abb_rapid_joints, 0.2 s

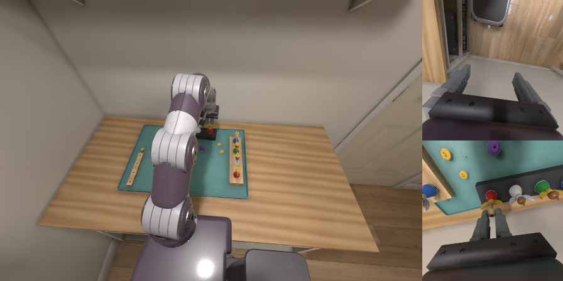R joints 97 46 14 75 1 30 -3, -1 -726 926, -2 -25 -97, 100 -8 0, 17. L joints -16 3 28 95 0 54 16, 403 88 1075, 0 0 -100, 0 100 0, 94. Torso joints 727. Base. Head -86 52. Camera -54 -78 1596, 4 -61 -79, -100 -7 0
T_ROB_R: MoveAbsJ [96.7,45.6,14.4,75.1,0.8,30.3,-2.9], vmax, fine, tool0;
T_ROB_R: g_MoveTo 16.8;
T_ROB_L: MoveAbsJ [-16.1,2.7,27.7,95.4,0.0,54.2,16.1], vmax, fine, tool0;
T_ROB_L: g_MoveTo 94.0;
Set_torso [727.2];
Set_base [0.0,0.0,0.0];
Set_head [-85.9,52.1];

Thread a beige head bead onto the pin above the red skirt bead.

T_ROB_R: MoveAbsJ [96.7,46.1,14.5,74.8,0.8,30.1,-2.9], vmax, fine, tool0;
T_ROB_R: g_MoveTo 14.1;
Set_base [0.0,0.1,0.0];
Set_head [-85.8,52.1];
